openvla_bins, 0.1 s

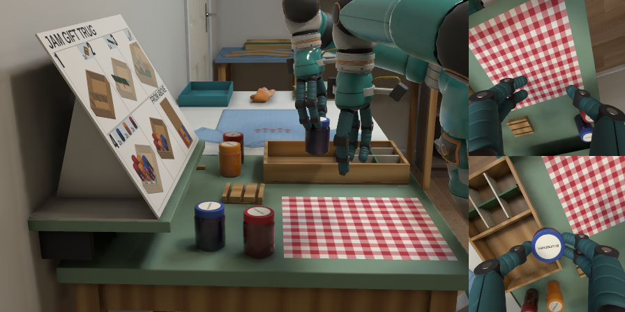R 172 -75 1206, 17 97 20, -44 25 -86, 39, tips 0 -28 144, 12 29 146, -12 28 146. L 192 4 964, 2 96 29, -45 27 -85, 58, tips 0 38 145, 12 -36 147, -12 -37 147. Base. Camera 427, -1 -96 -29

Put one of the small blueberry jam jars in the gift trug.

140 123 144 128 128 128 50 128 128 128 128 128 128 128 128 128 128 128 128 128 128 128 117 128 128 128 128 128 128 128 128 128 128 128 128
